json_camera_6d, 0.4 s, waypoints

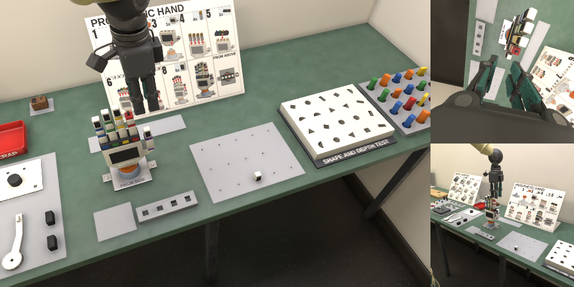R -148 -93 691, -2 62 79, -36 -74 57, 28. Base. Camera 751, 2 -62 -78
{"arm": {"position": [-0.148, -0.093, 0.691], "rotation": [-0.933, 0.268, -0.239, -0.359, -0.738, 0.571], "gripper": 0.028}, "base": [0.000, 0.000, 0.000]}

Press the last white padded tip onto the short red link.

{"arm": {"position": [-0.026, -0.028, 0.756], "rotation": [-0.933, 0.269, -0.237, -0.358, -0.737, 0.573], "gripper": 0.032}, "base": [0.000, 0.000, 0.000]}
